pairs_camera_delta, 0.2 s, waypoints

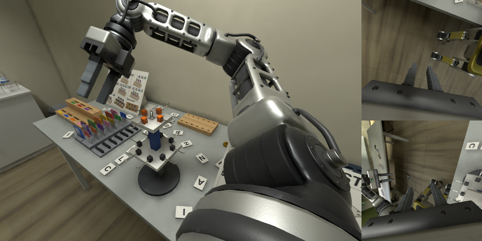R -191 -56 315, -38 92 -6, 13 12 98, 44. L -321 183 76, 9 75 66, 87 26 -41, 26. Base. Head -58 33. Camera 1271, 0 -84 -54

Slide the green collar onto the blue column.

R: position x=-6 y=-37 z=+97 rotation rx=+0.3 ry=-5.2 rz=+16.0 | L: position x=+0 y=+0 z=+0 | base forward=+0 left=+0 turn_left=+0.0
